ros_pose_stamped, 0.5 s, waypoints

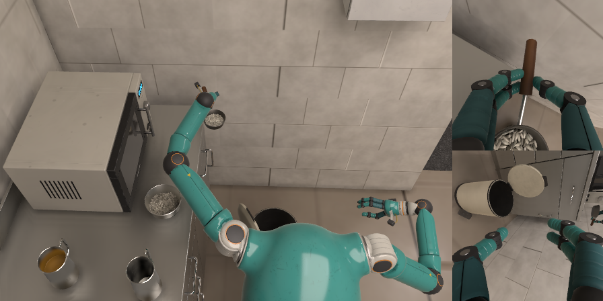R 419 -313 705, 19 88 -43, 8 42 90, 59, tips 0 -39 146, 12 38 147, -12 38 147. L 793 373 980, 74 5 -67, 36 -88 32, 11, tips 0 15 145, 12 -13 146, -12 -13 147. Camera -552 185 2309, 62 5 -78, 5 -100 -3
right_pose: {position: {x: 0.4191, y: -0.3127, z: 0.7046}, orientation: {x: 0.085, y: 0.841, z: 0.532, w: 0.059}}
right_gripper: {position: 0.0593}
right_thumb: {thumb_x: 0.0000, thumb_y: -0.0388, thumb_z: 0.1456}
right_index: {index_x: 0.0115, index_y: 0.0376, index_z: 0.1468}
right_middle: {middle_x: -0.0115, middle_y: 0.0376, middle_z: 0.1468}
left_pose: {position: {x: 0.7928, y: 0.3728, z: 0.9800}, orientation: {x: 0.884, y: 0.236, z: 0.397, w: 0.078}}
left_gripper: {position: 0.0112}
left_thumb: {thumb_x: 0.0000, thumb_y: 0.0148, thumb_z: 0.1447}
left_index: {index_x: 0.0115, index_y: -0.0135, index_z: 0.1463}
left_middle: {middle_x: -0.0115, middle_y: -0.0134, middle_z: 0.1471}

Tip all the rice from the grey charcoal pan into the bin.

right_pose: {position: {x: 0.4189, y: -0.3129, z: 0.7047}, orientation: {x: 0.085, y: 0.841, z: 0.532, w: 0.059}}
right_gripper: {position: 0.0598}
right_thumb: {thumb_x: 0.0000, thumb_y: -0.0391, thumb_z: 0.1456}
right_index: {index_x: 0.0115, index_y: 0.0379, index_z: 0.1468}
right_middle: {middle_x: -0.0115, middle_y: 0.0379, middle_z: 0.1468}
left_pose: {position: {x: 0.7917, y: 0.2688, z: 0.9795}, orientation: {x: 0.899, y: 0.170, z: 0.388, w: 0.110}}
left_gripper: {position: 0.0002}
left_thumb: {thumb_x: 0.0000, thumb_y: -0.0092, thumb_z: 0.1327}
left_index: {index_x: 0.0115, index_y: 0.0065, index_z: 0.1373}
left_middle: {middle_x: -0.0115, middle_y: 0.0106, middle_z: 0.1341}
